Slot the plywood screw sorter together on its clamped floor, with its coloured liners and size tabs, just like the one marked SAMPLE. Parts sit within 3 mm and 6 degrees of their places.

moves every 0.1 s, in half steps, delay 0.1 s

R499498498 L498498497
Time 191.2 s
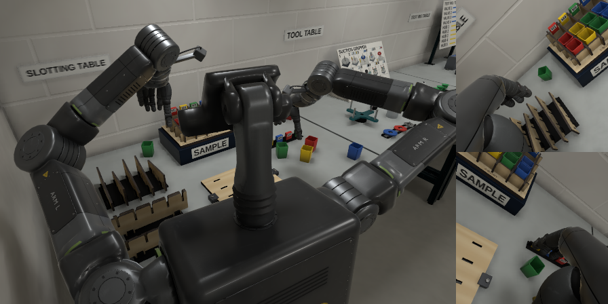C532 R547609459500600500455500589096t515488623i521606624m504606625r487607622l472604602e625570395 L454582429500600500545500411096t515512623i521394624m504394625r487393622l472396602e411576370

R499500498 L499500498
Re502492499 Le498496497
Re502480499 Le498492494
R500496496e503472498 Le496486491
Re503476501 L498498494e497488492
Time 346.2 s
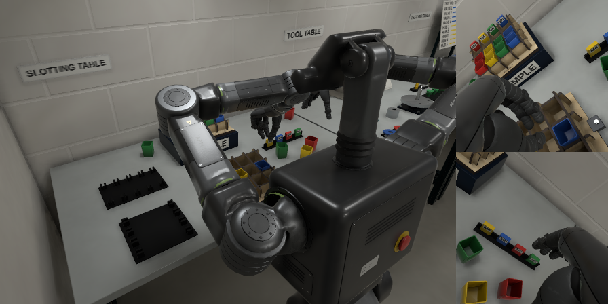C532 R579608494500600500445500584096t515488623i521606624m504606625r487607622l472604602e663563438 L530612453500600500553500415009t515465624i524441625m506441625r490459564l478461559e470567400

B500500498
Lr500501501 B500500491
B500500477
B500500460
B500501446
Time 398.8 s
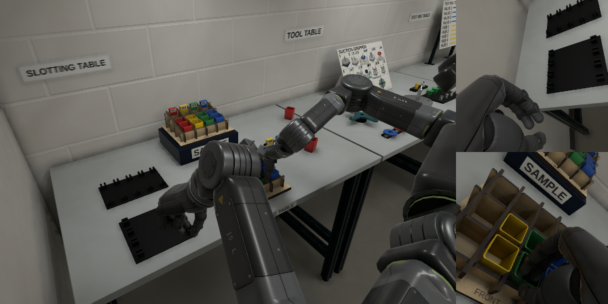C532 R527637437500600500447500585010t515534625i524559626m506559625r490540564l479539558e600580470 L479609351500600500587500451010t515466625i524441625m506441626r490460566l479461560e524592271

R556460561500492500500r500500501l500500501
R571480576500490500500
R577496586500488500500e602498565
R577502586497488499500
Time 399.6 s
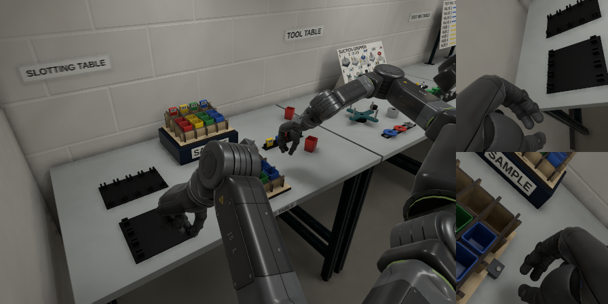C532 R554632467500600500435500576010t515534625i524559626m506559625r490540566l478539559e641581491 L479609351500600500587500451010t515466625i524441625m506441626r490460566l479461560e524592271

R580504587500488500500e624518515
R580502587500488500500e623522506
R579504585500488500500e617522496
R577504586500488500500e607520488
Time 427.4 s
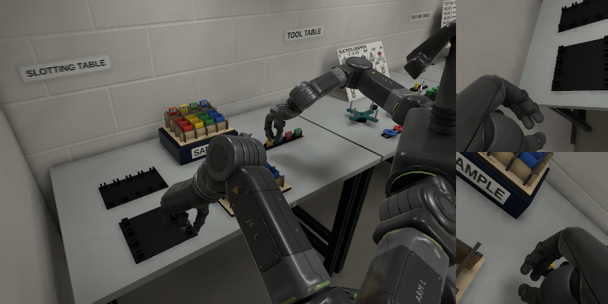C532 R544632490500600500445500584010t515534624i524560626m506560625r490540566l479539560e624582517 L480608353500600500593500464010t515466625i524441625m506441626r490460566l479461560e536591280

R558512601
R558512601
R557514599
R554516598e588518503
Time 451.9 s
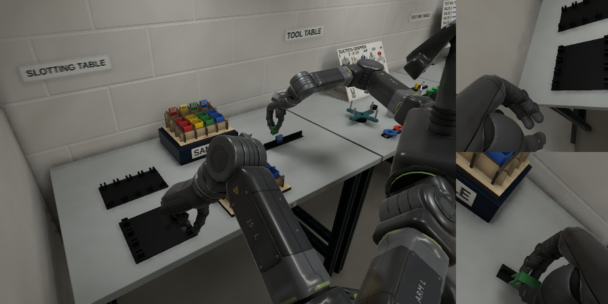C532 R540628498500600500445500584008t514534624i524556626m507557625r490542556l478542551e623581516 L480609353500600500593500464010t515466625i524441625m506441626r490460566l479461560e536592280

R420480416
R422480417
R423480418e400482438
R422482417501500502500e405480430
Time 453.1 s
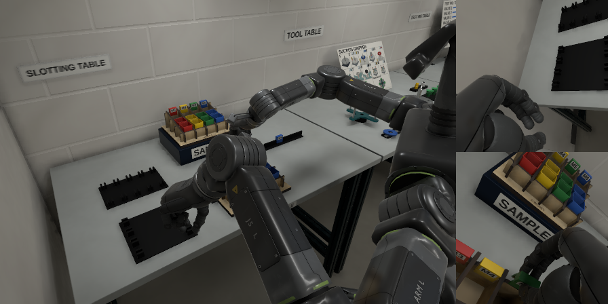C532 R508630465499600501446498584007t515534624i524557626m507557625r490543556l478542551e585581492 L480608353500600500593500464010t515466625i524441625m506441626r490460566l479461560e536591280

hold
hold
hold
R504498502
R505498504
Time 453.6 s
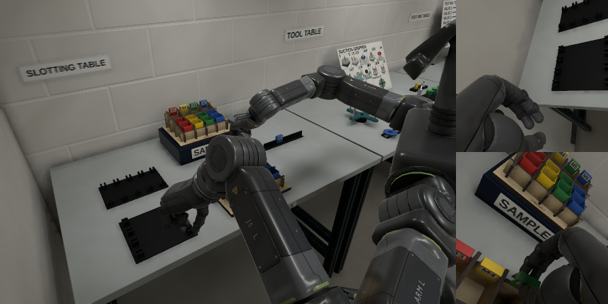C532 R508630465499600501446498584007t515534624i524557626m507557625r490543556l478542551e586581492 L480609353500600500593500464010t515466625i524441625m506441626r490460566l479461560e536591280

hold
hold
hold
R503504498502502499500
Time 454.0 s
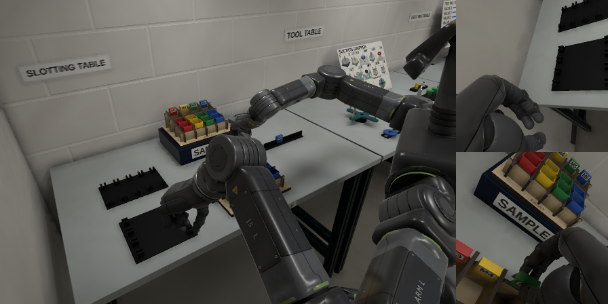C532 R508630466499600501446498584007t515534624i524557626m507557625r490543556l478542551e586581493 L480609353500600500593500464010t515466625i524441625m506441626r490460566l479461560e536591280

R503512498
R504518500
R504518502
R504518502e500502500
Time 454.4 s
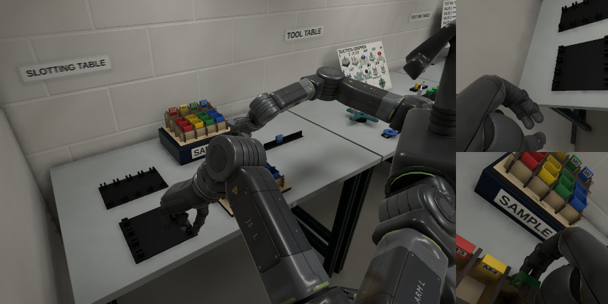C532 R508634466500600502446498584007t515534624i524557626m507557625r490543556l478542551e585583492 L480609353500600500593500464010t515466625i524441625m506441626r490460566l479461560e536591280

R503516501
R502508499
hold
R503500501
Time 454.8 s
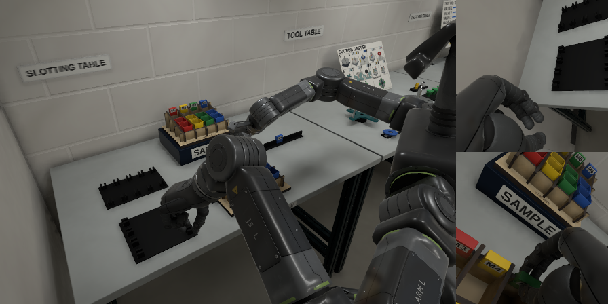C532 R508636465499600502446498584007t515535624i524557626m507557625r490543556l478542551e585583492 L480608353500600500593500464010t515466625i524441625m506441626r490460566l479461560e536591280

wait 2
Rt501507499i499496499m499496499
Rt499500500i500499500m500499500
Rt500499500i500501500m500501500
Rt500499500i500502500m500502500
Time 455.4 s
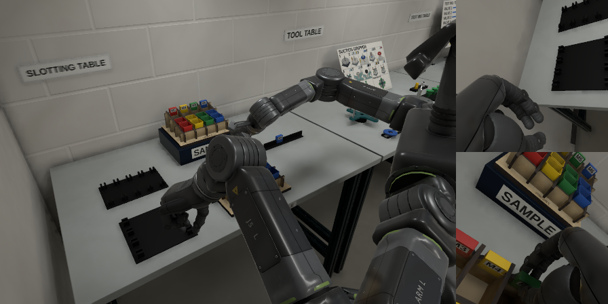C532 R508636465499600502446498584009t515533624i524557626m507558626r490543556l478542551e585583492 L480609353500600500593500464010t515466625i524441625m506441626r490460566l479461560e536591280

Rt500499500i500503500m500503500
Rt500498500i500503500m500503500
Rt500495500i500506500m500506500r500499502l500499503
Rt500497500r500498506
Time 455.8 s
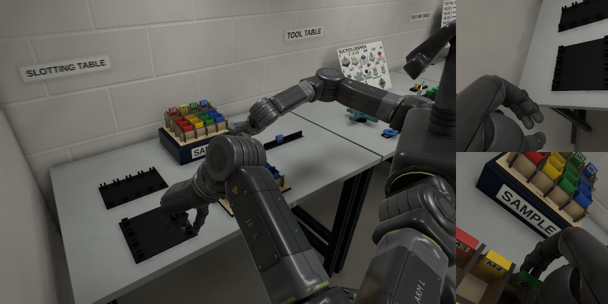C532 R508636466500600502446498584015t514531624i524561626m507561626r490543556l478542551e585583492 L480609353500600500593500464010t515466625i524441625m506441626r490460566l479461560e536591280

Rr500500505l501498506
Rr500499503
R503484501r500500502l500500503
R503460501r500500502l500500502
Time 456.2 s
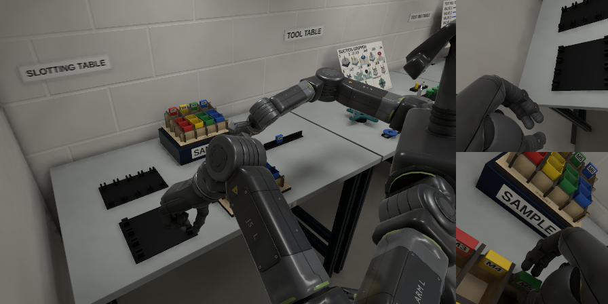C532 R508636465500600502446498584022t514529624i524565626m507566626r490541562l479539557e585583492 L480609353500600500593500464010t515466625i524441625m506441626r490460566l479461560e536591280

R513444513r500500502
R530446535r500500502
R551466560r500500502l501500501
R565490579r500500502e571494561
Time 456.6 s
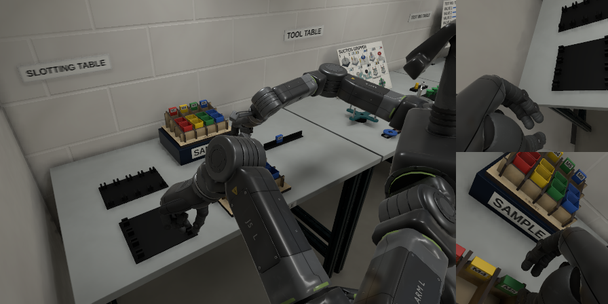C532 R512627470499600502446498584022t514529624i524565626m507566626r490541564l478539558e591579498 L480609353500600500593500464010t515466625i524441625m506441626r490460566l479461560e536591280

R575508590497498499500r500499501e584506567
R579518592r500499501e592512565
R579522592e595516558
R578522590e596516550
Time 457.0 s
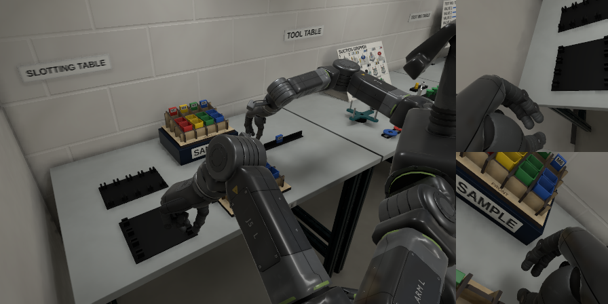C532 R526629488499600501446499584022t514529624i524565626m507566626r490540566l479539559e610581511 L480608353500600500593500464010t515466625i524441625m506441626r490460566l479461560e536591280

R575522590e599520543
R576522591499498498500e605520537
R578524590e601520527
R576528589
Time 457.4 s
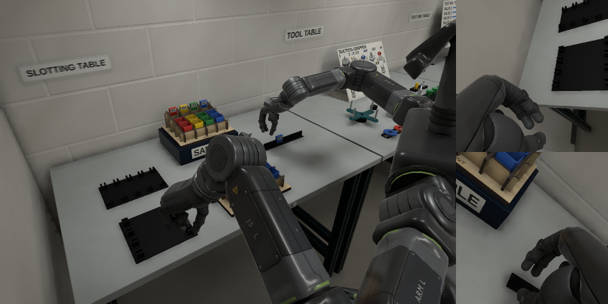C532 R543635508500600500445500583022t514529624i524565626m507566626r490540566l479539559e631585519 L480609353500600500593500464010t515466625i524441625m506441626r490460566l479461560e536592280

R562528574
R545532552
R524524530
R510514512
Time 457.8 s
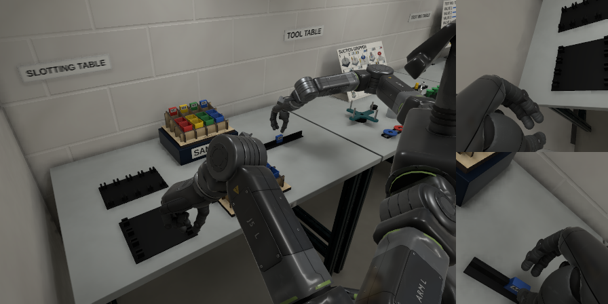C532 R553640519500600500445500583022t514529624i524565626m507566626r490540566l479539559e643589521 L480608353500600500593500464010t515466625i524441625m506441626r490460566l479461560e536592280

hold
hold
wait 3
R499498498
hold
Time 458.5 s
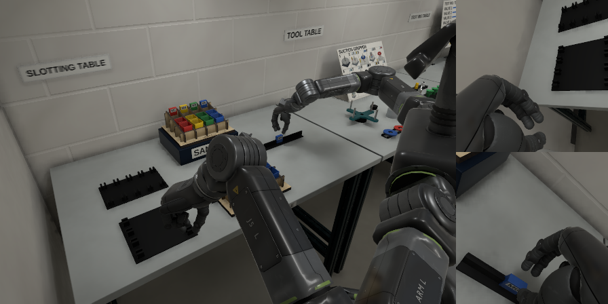C532 R553641520500600500445500583022t514529624i524565626m507566626r490540566l479539559e643589521 L480608353500600500593500464010t515466625i524441625m506441626r490460566l479461560e536592280

hold
hold
R501514502
R502530503498500501500
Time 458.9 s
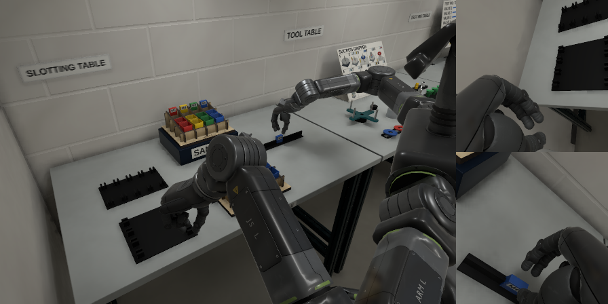C532 R553643520500600500445500583022t514529624i524565626m507566626r490540566l479539559e643590521 L480608353500600500593500464010t515466625i524441625m506441626r490460566l479461560e536591280

R501538502
R501534502
R500520500
R503508501
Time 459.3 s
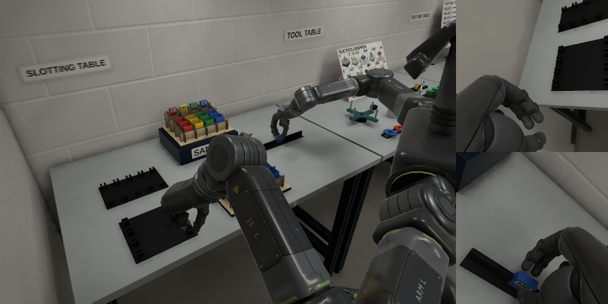C532 R553649520500600500445500583022t514529624i524565626m507566626r490540566l479539559e643592521 L480608353500600500593500464010t515466625i524441625m506441626r490460566l479461560e536592280

hold
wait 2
Rt501505500i499493499m500494499
hold
Rt500504500i500494500m500494500
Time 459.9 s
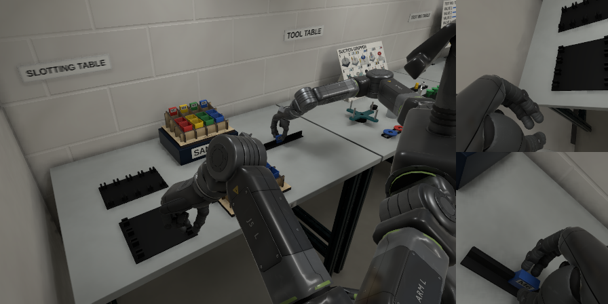C532 R553649520500600500445500583016t515531624i524561625m507563625r490540566l479539559e643593521 L480608353500600500593500464010t515466625i524441625m506441626r490460566l479461560e536592280

Rt500504500i500496500m500496500
Rt500504500i500501500m500495500
Rt500501500i500498500m500499500
Rt500505498i499496499m499498499r500500499
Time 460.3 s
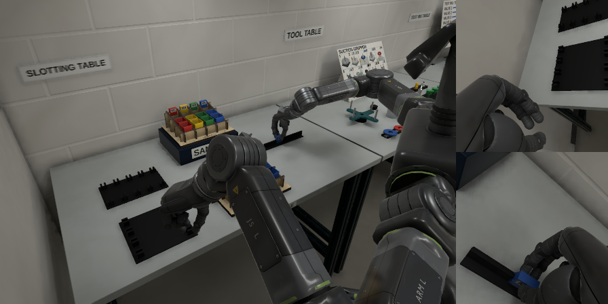C532 R553649520500600500445500583010t515534625i524559626m507558626r490540566l479539559e643593521 L480608353500600500593500464010t515466625i524441625m506441626r490460566l479461560e536592280

R500500500t501511496i499492498m499495497r500500497l500500498
Rt501514495i498492497m499493496
Rr500500497l501500497
Ri498492497m500493497r500500497
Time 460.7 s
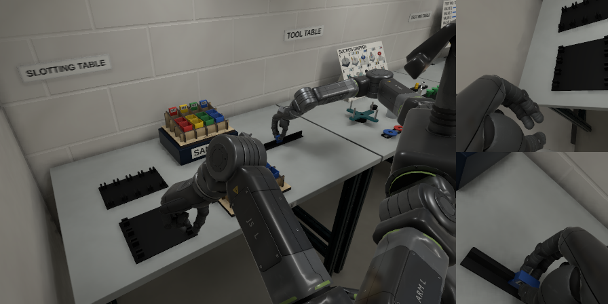C532 R553649520500600500445500583008t515535624i524558626m506558625r490540563l479539557e643593521 L480608353500600500593500464010t515466625i524441625m506441626r490460566l479461560e536592280

R503496501i499492497r500500497l501501498
R503482501r500500497l500500498
R502460499e499480498
R496444491r500501497l500500498e494474499
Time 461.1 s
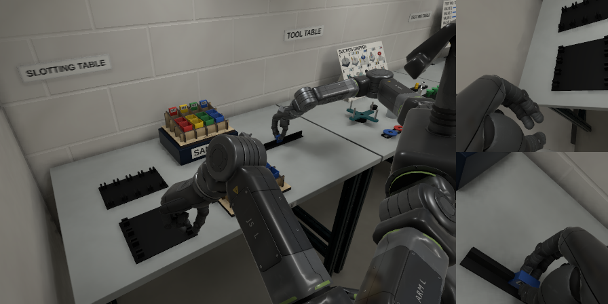C532 R553646520500600500445500584008t515535624i524557625m507558625r490540560l479540554e643591521 L480608353500600500593500464010t515466625i524441625m506441626r490460566l479461560e536591280

R485438476e479472497
R472444456e459476496
R455450438r500501498l500501498e437472491
R446464423502500499500e419474486
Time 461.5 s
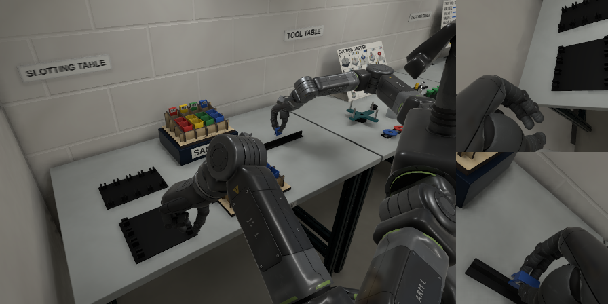C532 R549636514500600500445500583008t515535624i524557625m507558625r490541558l479540553e636586520 L480608353500600500593500464010t515466625i524441625m506441626r490460566l479461560e536592280

R437464414e408476479
R436470408r499501499l500501499e402474470
R436470405
R439472409501500502500
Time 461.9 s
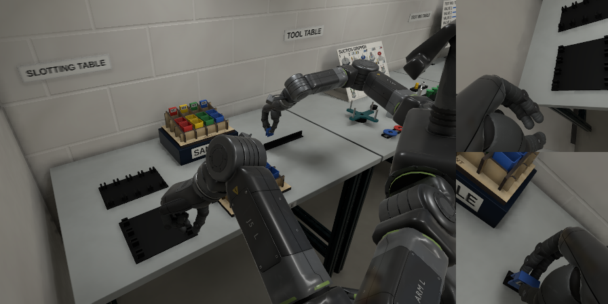C532 R536629497500600501445500583008t515535624i524557625m507558625r490542556l478541551e617580514 L480608353500600500593500464010t515466625i524441625m506441626r490460566l479461560e536591280

R437474407
R438480411501502502500
R439492413e413486439
R454512432
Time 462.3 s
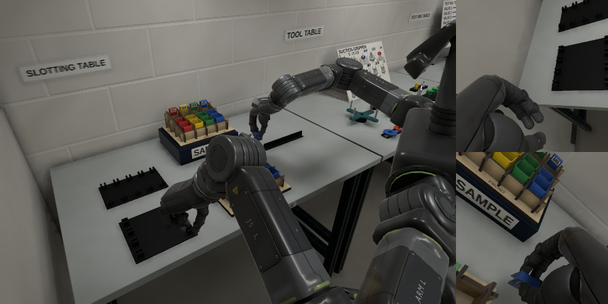C532 R523625478500600501446499584008t515535624i524557625m507558625r490542556l478542551e598578503 L480609353500600500593500464010t515466625i524441625m506441626r490460566l479461560e536591280

R480530465
R497532492
R505520504
R504504502
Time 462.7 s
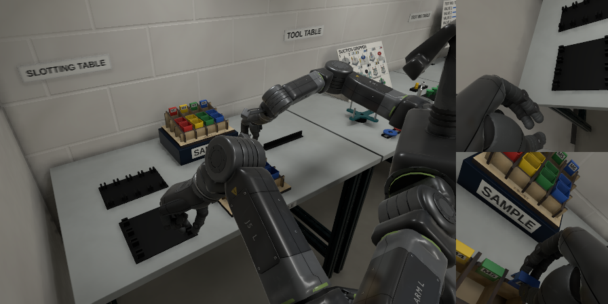C532 R518630472499600501446499584008t515535624i524557625m507558625r490542556l478542551e594580500 L480608353500600500593500464010t515466625i524441625m506441626r490460566l479461560e536592280

hold
hold
hold
R502504503
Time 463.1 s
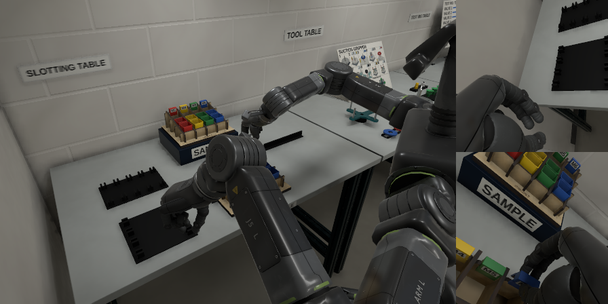C532 R518630471499600501446499584008t515535624i524557625m507558625r490542556l478542551e594580500 L480609353500600500593500464010t515466625i524441625m506441626r490460566l479461560e536592280

R502512503501500502500
R502518503
R503518501
R503518501
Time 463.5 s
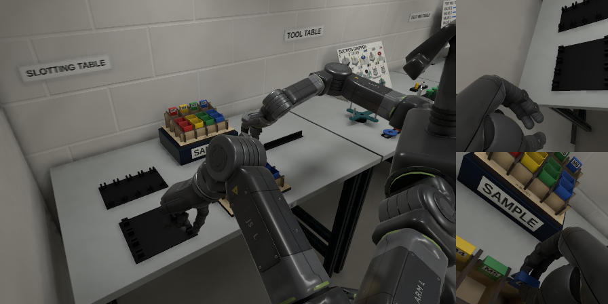C532 R518633472499600502446498584008t515535624i524557625m507558625r490542556l478542551e594582501 L480609353500600500593500464010t515466625i524441625m506441626r490460566l479461560e536592280

R503516501
R503510501
hold
hold
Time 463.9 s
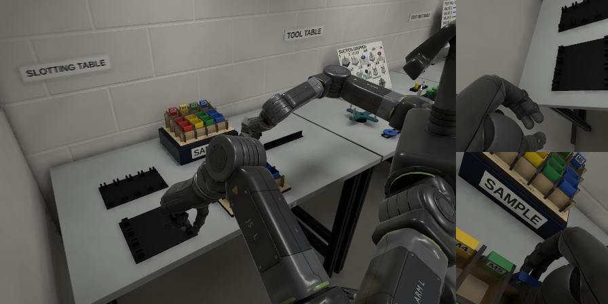C532 R518636472499600502446498584007t515535624i524557625m507557625r490542556l478542551e593583501 L480608353500600500593500464010t515466625i524441625m506441626r490460566l479461560e536592280

Rt501507498i499496499m499497499
Rt500501500i500499500m500499500
Rt500499500i500501500m500501500
Rt500498500i500502500m500502500
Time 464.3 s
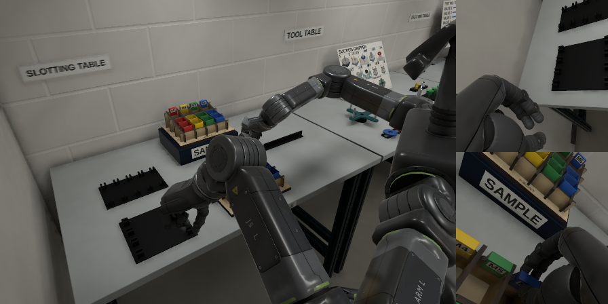C532 R518636472499600502446498584010t515533624i524558626m507558625r490542556l478542551e593583501 L480609353500600500593500464010t515466625i524441625m506441626r490460566l479461560e536592280

Rt500498500i500502500m500502500
R503500501t500498500i500503500m500503500
Rt500496500i500506500m500505500r500500503l500499503
Rt500497500r500499503
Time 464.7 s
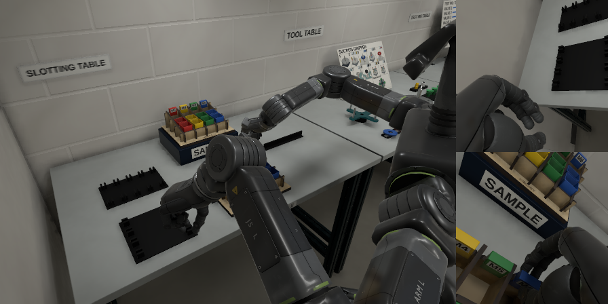C532 R518636472499600502446498584016t514530624i524562626m507562625r490542556l478541551e593584501 L480609353500600500593500464010t515466625i524441625m506441626r490460566l479461560e536592280

Rm500503500r500498507l501498506
Rl501499504
R503484501l500500503
R503462501r500500502l500500502
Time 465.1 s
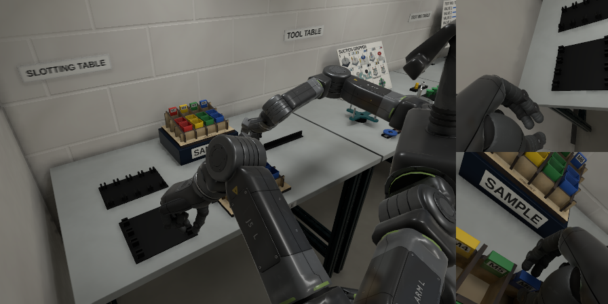C532 R518636472499600502446498584021t514529624i524565626m507565625r490540563l478540557e593583501 L480609353500600500593500464010t515466625i524441625m506441626r490460566l479461560e536592280

R507440493r500500502e504464495
R519426478r500500502e503454491
R531422456r500500502l501500501
R542424437e496442476 Le502500499
